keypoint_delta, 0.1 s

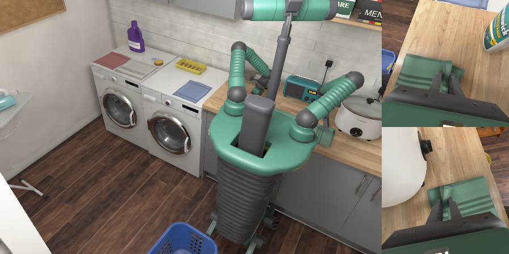R 896 1261 1453, 28 92 -27, -53 -9 -85, 21. L 430 1261 1741, -36 92 13, 52 9 85, 21. Base. Camera 2205, 1 66 75, 100 -1 0

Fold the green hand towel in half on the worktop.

R504499507504502506496500493 L505499506503501506495500493 B500500500
